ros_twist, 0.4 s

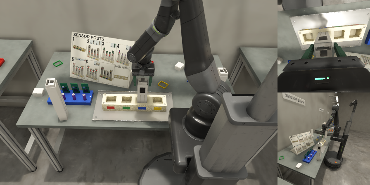R 311 265 192, 0 0 -100, -1 100 0, 68. Base. Camera -469 282 926, 70 0 -72, 2 -100 2

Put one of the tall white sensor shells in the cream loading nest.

twist: {linear: {x: 0.007, y: -0.057, z: 0.146}, angular: {x: 0.00, y: 0.00, z: 0.00}}
gripper: {position: 0.068}
cmd_vel: {linear: {x: 0.000, y: 0.000}, angular: {z: 0.000}}
